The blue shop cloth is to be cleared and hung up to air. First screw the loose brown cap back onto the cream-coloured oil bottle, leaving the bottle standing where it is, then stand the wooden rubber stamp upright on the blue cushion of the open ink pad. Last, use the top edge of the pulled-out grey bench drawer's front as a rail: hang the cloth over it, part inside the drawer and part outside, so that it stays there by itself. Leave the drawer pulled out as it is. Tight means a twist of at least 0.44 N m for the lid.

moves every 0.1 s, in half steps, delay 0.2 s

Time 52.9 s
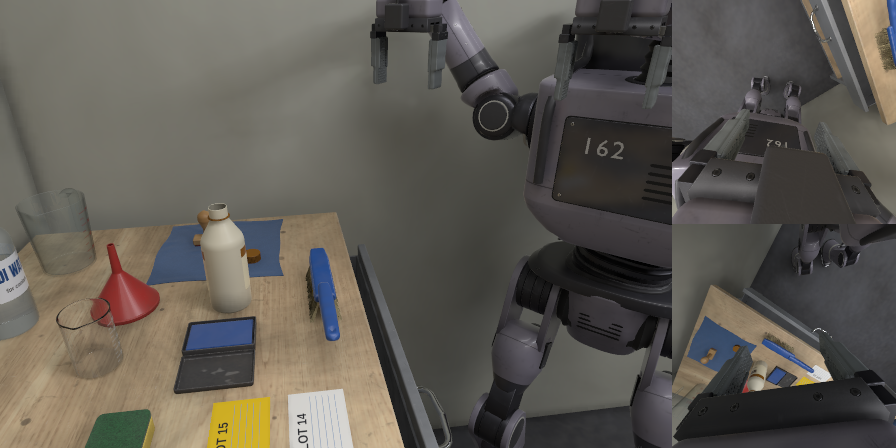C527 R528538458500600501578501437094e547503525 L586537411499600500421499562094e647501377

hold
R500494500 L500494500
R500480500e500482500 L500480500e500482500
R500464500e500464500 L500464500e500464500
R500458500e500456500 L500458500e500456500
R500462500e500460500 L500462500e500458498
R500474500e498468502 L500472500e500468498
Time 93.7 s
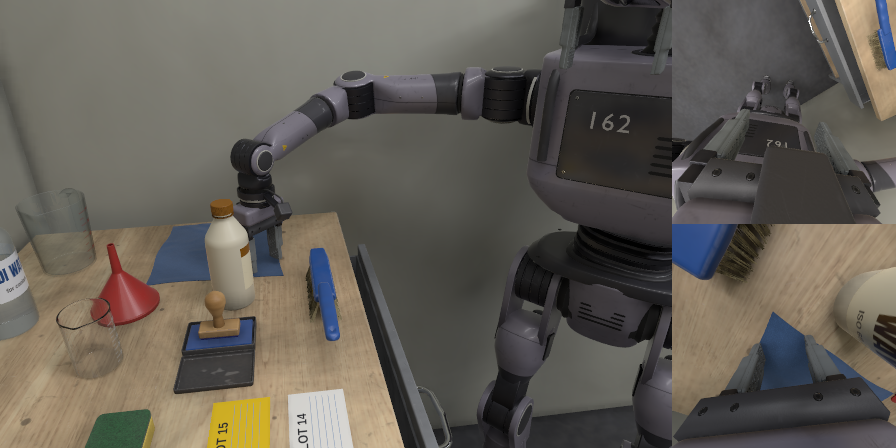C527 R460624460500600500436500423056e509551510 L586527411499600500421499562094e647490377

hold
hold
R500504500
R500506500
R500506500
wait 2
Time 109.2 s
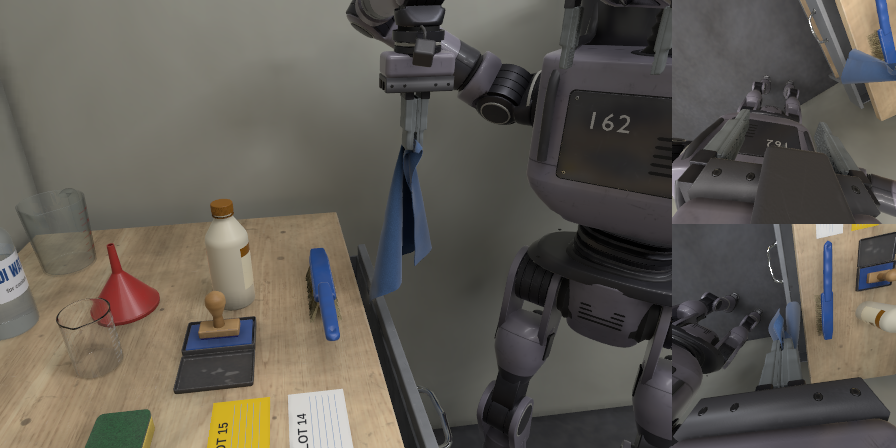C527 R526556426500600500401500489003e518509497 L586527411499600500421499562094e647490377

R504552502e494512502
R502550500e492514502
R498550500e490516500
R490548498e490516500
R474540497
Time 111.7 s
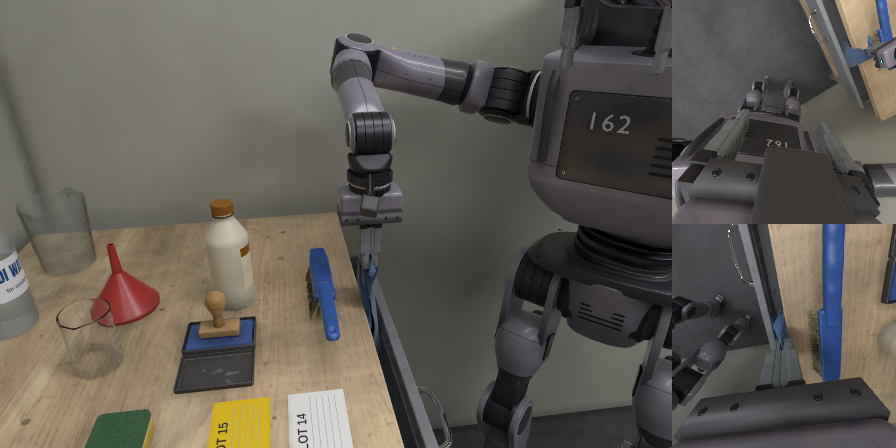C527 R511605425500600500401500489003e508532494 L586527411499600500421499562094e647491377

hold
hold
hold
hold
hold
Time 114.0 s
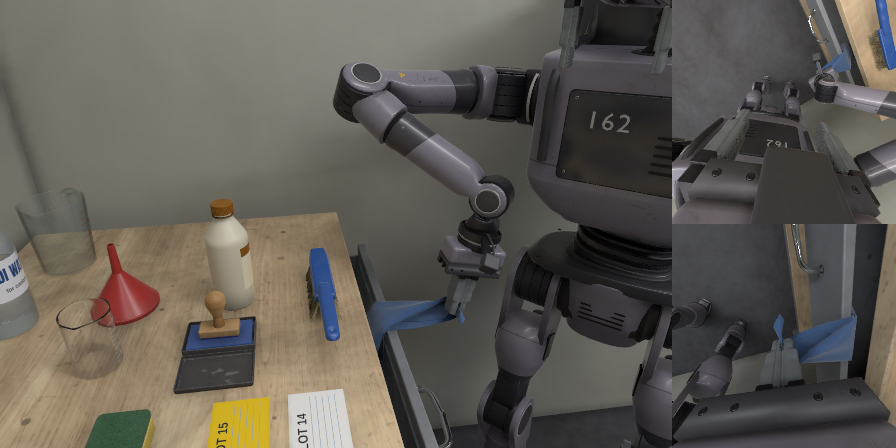C527 R549633429479598497403479489003e509542467 L586527411499600500421499562094e647490377

R492570498497500516500
R486568499497500514500
R482558499498500512500e510550494
R478546497498500510500e506548508
R476540497498500510500e504536508
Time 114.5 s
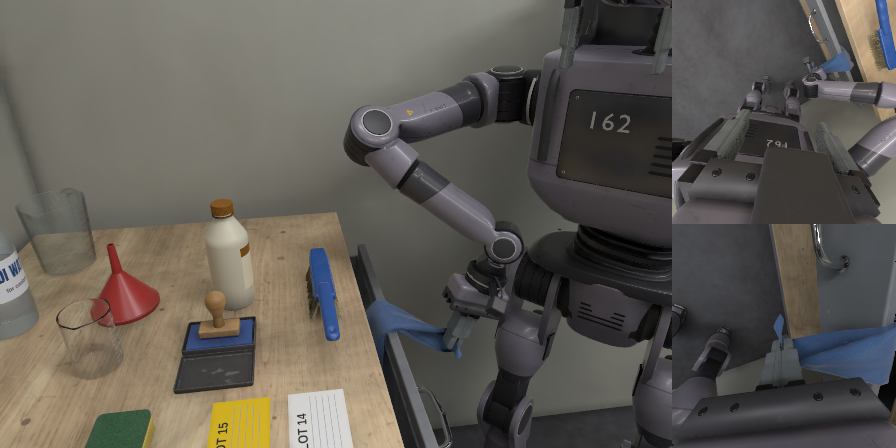C527 R548652428465594496407465490003e513559458 L586527411499600500421499562094e646490377

R474536497498500508500
R474532497498500508500
R472532497498500508500
R472530495498500508500
R474526497498500506500
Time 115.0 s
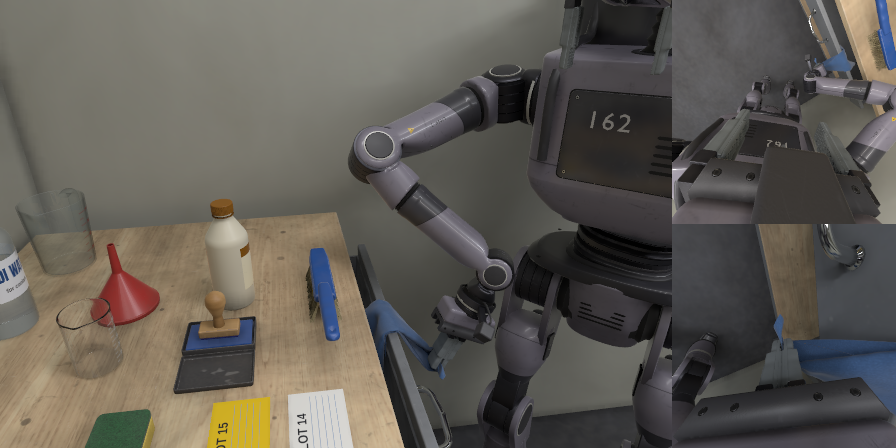C527 R541662428457590495410457490003e515568459 L586527411499600500421499562094e647490377

R484516499500500504500
R494506500
hold
hold
hold
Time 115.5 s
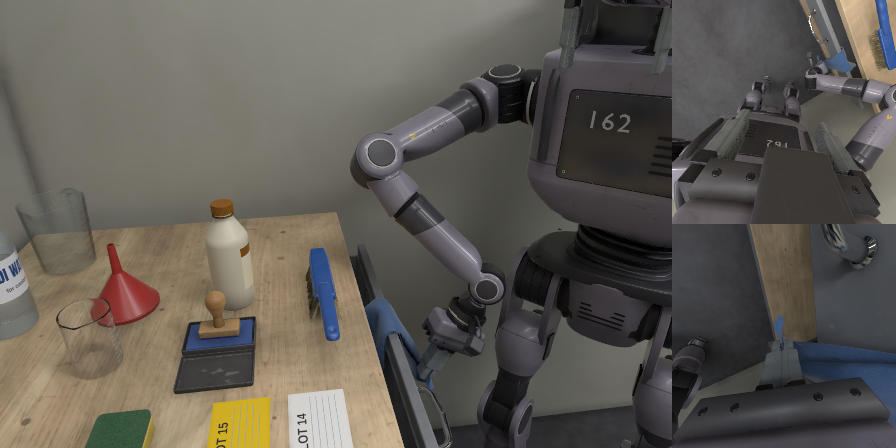C527 R536667427454588495412453490003e516571459 L586527411499600500421499562094e646490377

hold
hold
R500500500500500500533
hold
hold
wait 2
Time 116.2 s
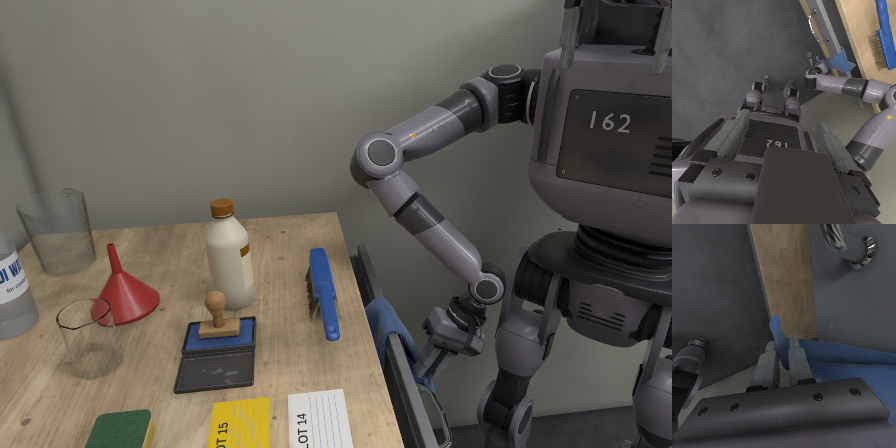C527 R536667427454588495412453490032e516571459 L586527411499600500421499562094e646490377

hold
hold
R514492501
R532480505
R542470504
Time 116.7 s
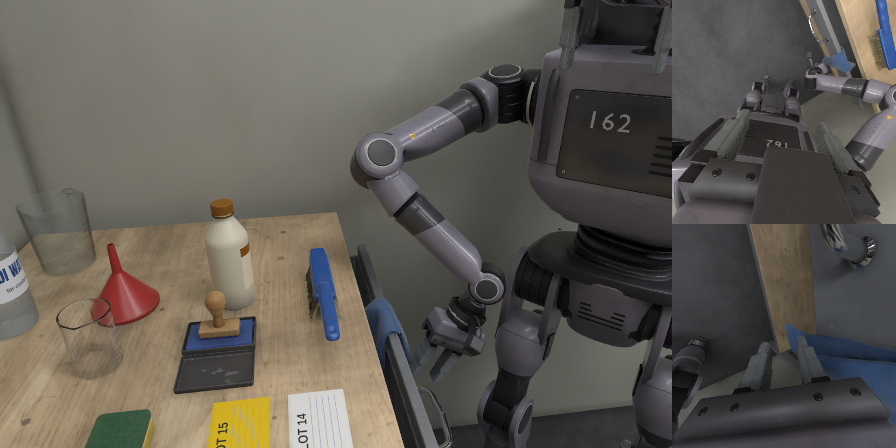C527 R536667427454588495412453490036e516571459 L586527411499600500421499562094e646490377

R540466502
R532458503500500494500
R524446505501500484500
R512430504503500476500e469440533
R506416502505500470500e464424550
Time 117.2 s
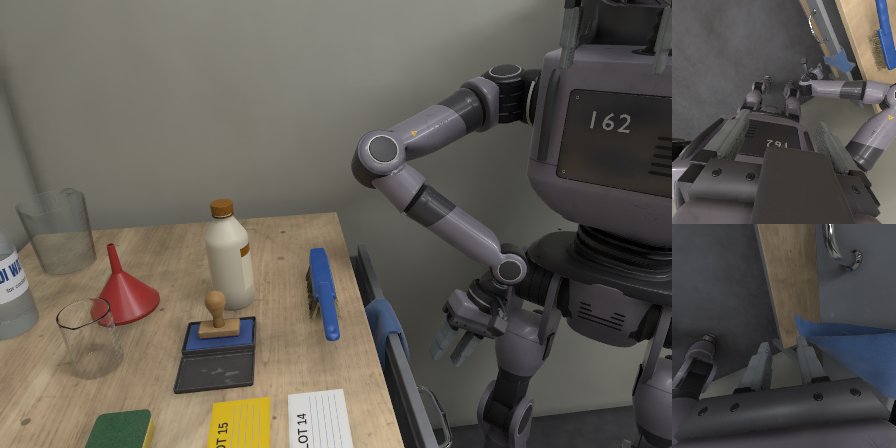C527 R546657428457590495411456490036e516569457 L586527411499600500421499562094e646490377

R502406500505500468500e469426563 L500500500
R502404502505500468500e473430571
R502410502505500468500e481440569 Le500500500
R504418502503500470500e489450565
R502432500503500476500
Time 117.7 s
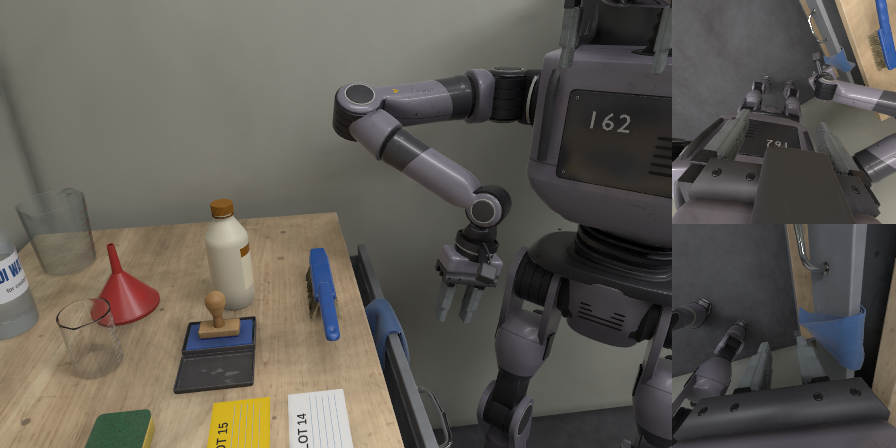C527 R548633429484599498402483489036e508551471 L586527411499600500421499562094e646490377

R500448500503500484500
R500472500502500490500
R500490500
hold
hold
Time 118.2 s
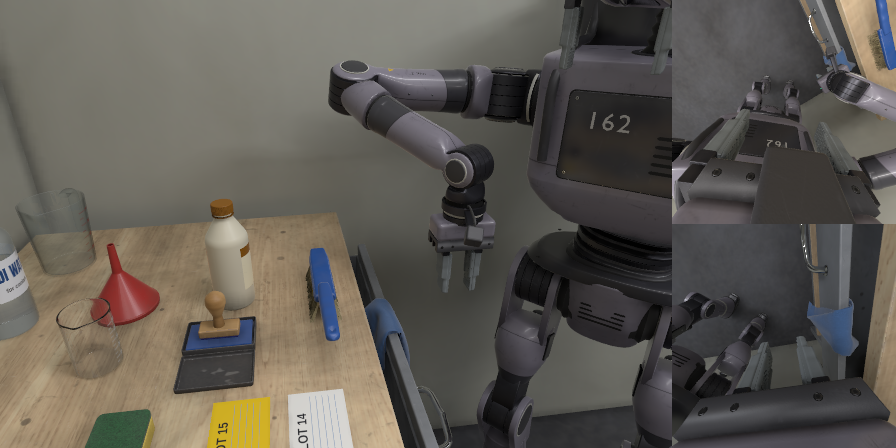C527 R548619429501600499401500489036e506543483 L586527411499600500421499562094e646491377

hold
hold
hold
hold
hold
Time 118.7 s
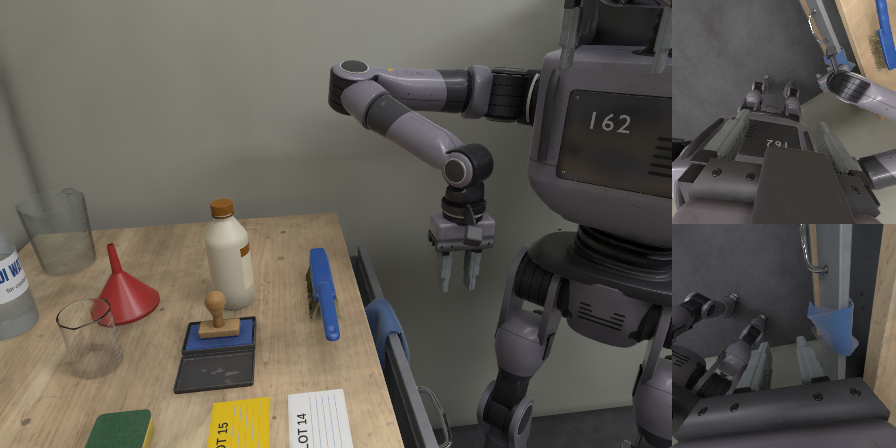C527 R548619429500600499401500489036e506542483 L586527411499600500421499562094e646491377

hold
hold
hold
hold
hold
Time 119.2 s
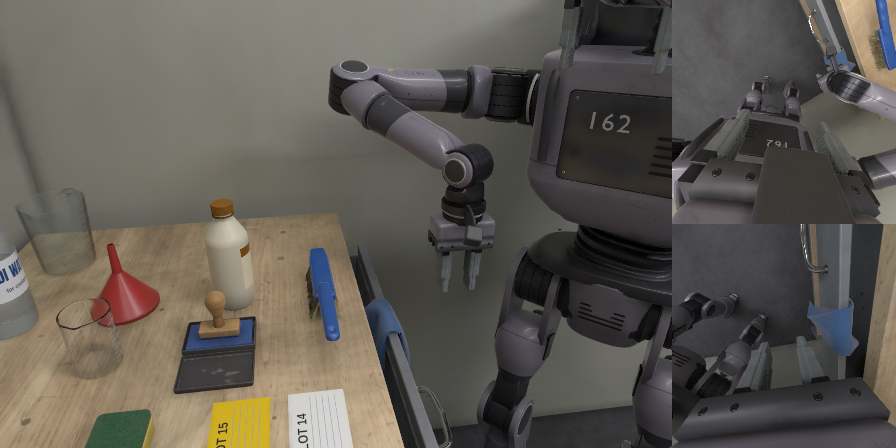C527 R548619429500600499401500489036e506542483 L586527411499600500421499562094e646491377

done
